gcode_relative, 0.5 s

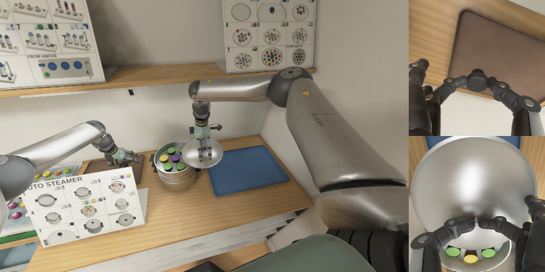R 614 -162 249, -3 0 -100, -100 9 3, 3, tips 0 -12 128, 23 77 145, 0 9 130, -23 81 144. L 738 274 121, 21 -1 -98, -14 99 -4, 27, tips 0 24 144, 23 -78 145, 0 -21 145, -23 -79 145. Base. Head -17 41. Camera 139 -25 763, 71 -22 -66, -30 -96 0

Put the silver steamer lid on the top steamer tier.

T1 G91 G1 X13.9 Y80.6 Z-0.5 A0.0 B0.0 C0.0 S0.0
T2 G91 G1 X-0.2 Y0.7 Z-0.1 A0.0 B0.0 C0.0 S11.6
